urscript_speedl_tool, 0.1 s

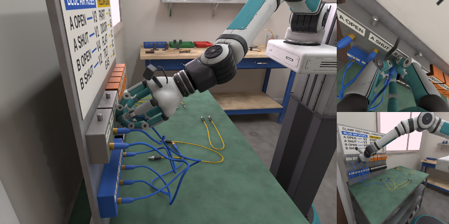R -104 245 460, -86 49 -9, 5 27 96, 8, tips 0 -9 146, 12 -3 146, 7 11 145, -8 11 146, -11 -3 147. Base. Camera 520, 0 45 90, 100 -1 0

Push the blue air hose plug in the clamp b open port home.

speedl(in_tool([0.000, 0.000, 0.000, 0.00, 0.00, 0.00]), a=5)
rq_move(242)
set_thumb([0.000, 0.000, 0.000])
set_index([0.000, 0.000, 0.000])
set_middle([0.012, 0.013, 0.002])
set_ring([-0.011, 0.003, -0.008])
set_little([-0.013, -0.001, -0.007])
set_base([0.000, 0.000, 0.00])
